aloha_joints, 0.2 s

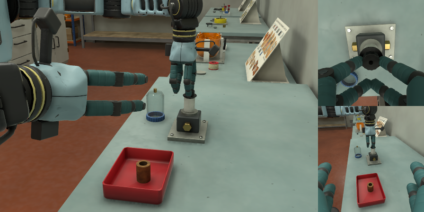R joints 57 35 -28 62 121 -92 18, 573 -167 264, -2 97 -24, 100 2 -1, 112, tips 19 -66 131, 19 66 131, -19 66 131, -19 -66 131. L joints 84 46 -82 78 -95 93 -50, 557 275 125, 0 0 -100, 13 -99 0, 19, tips 19 18 130, 19 -18 131, -19 -6 127, -19 6 127. Torso joints 723. Base. Camera 834 -560 410, -36 86 -35, 92 38 0
[1.474, 0.795, -1.437, 1.368, -1.656, 1.619, -0.875, 0.17, 0.019, 0.018, 0.130, 0.019, -0.018, 0.131, -0.019, -0.006, 0.127, -0.019, 0.006, 0.127, 0.990, 0.612, -0.491, 1.074, 2.112, -1.601, 0.313, 1.00, 0.019, -0.066, 0.131, 0.019, 0.066, 0.131, -0.019, 0.066, 0.131, -0.019, -0.066, 0.131, 0.723, 0.000, 0.000, 0.000]

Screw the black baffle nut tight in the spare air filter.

[1.487, 0.810, -1.452, 1.349, -1.645, 1.612, -1.553, 0.04, 0.019, 0.005, 0.126, 0.019, 0.004, 0.122, -0.019, 0.003, 0.123, -0.019, -0.003, 0.123, 0.990, 0.613, -0.491, 1.076, 2.113, -1.601, 0.315, 1.00, 0.019, -0.066, 0.131, 0.019, 0.066, 0.131, -0.019, 0.066, 0.131, -0.019, -0.066, 0.131, 0.723, 0.000, 0.000, 0.000]
